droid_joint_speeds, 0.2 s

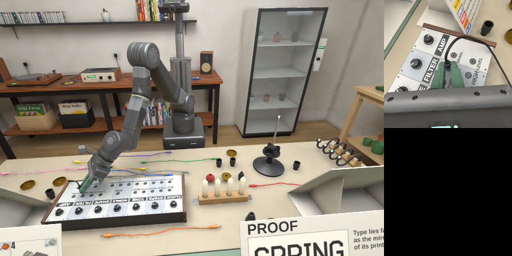R joints 29 51 92 -92 24 119, 575 -397 98, 30 -63 -71, -90 -43 0, 10. Torso joints 455. Base. Camera 1155 0 668, -87 4 -49, 6 100 -2

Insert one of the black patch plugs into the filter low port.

[0.03, 0.03, -0.02, -0.04, -0.01, 0.02, 1.00, 0.000, 0.000, 0.000, 0.00]
